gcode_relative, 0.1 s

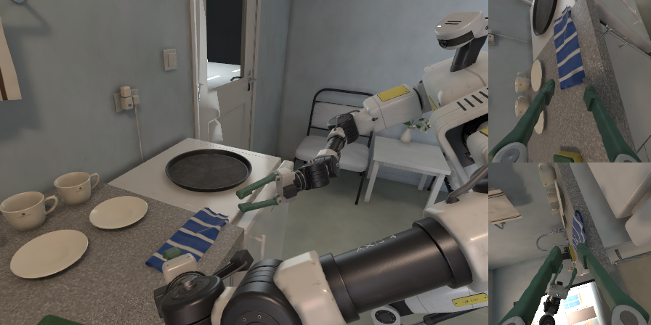R 609 344 957, 66 74 -15, -14 -8 -99, 29. L 614 645 974, 59 -58 -56, -49 28 -82, 54. Camera 352 959 1412, 35 -82 -45, -91 -41 4

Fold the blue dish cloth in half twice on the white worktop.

T1 G91 G1 X-4.6 Y-2.1 Z0.9 A-1.7 B-2.1 C0.5 S28.6
T2 G91 G1 X-0.3 Y-2.3 Z7.2 A-1.1 B4.1 C2.8 S54.4
